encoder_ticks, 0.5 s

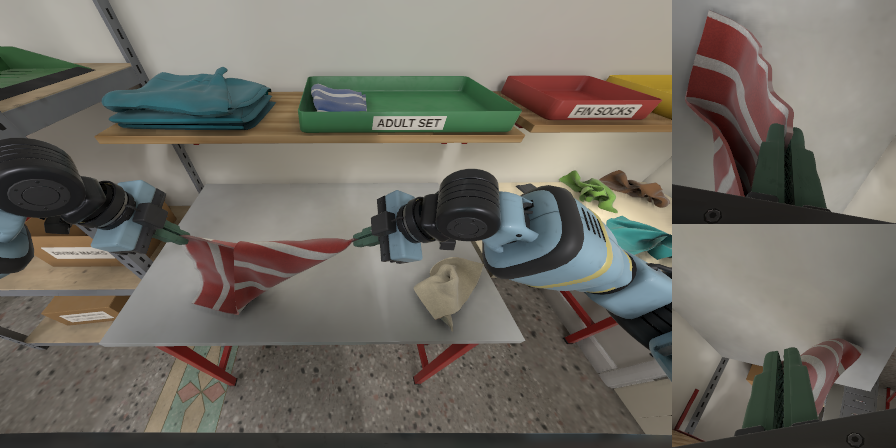R joints 90 39 -61 123 65 -70 -23, 490 -49 956, 35 57 -74, -90 0 -43, 3. L joints 84 67 -45 121 77 -86 -44, 492 312 960, 36 -17 -92, 93 1 36, 3. Torso joints 395. Base. Head 0 46. Camera 199 0 1300, 70 0 -72, 0 -100 0
3071,2492,1359,3442,2786,1252,1789,3,3004,2810,1531,3430,2923,1072,1551,3,395,0,0,2048,2049,2569

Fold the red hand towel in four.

3049,2462,1342,3315,2792,1308,1688,6,3004,2734,1491,3307,2872,1091,1490,2,395,0,0,2048,2049,2569
